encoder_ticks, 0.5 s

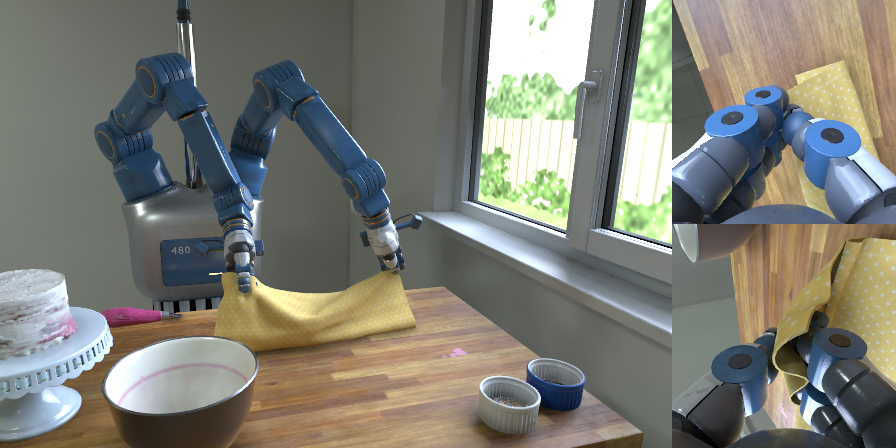R joints -33 68 -3 103 -130 46 -31, 552 94 134, 79 2 -61, -61 -1 -79, 0, tips 0 -5 117, 17 10 120, -16 9 120. L joints -8 63 -48 79 -3 44 150, 509 427 133, -15 39 -91, 94 -23 -25, 0, tips 0 4 116, 16 -6 119, -18 -8 119. Torso joints 360. Camera 1453 34 469, -94 26 -23, 26 96 1
1668,2827,2012,3216,572,2574,1698,0,0,-5,117,17,10,120,-16,9,120,1960,2762,1501,2945,2013,2547,3754,0,0,4,116,16,-6,119,-18,-8,119,360

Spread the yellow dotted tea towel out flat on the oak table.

1669,2826,2012,3217,571,2574,1699,0,0,0,113,15,5,118,-15,5,119,2030,2708,1561,3079,2044,2401,3677,0,0,0,113,16,-5,118,-16,-4,118,360
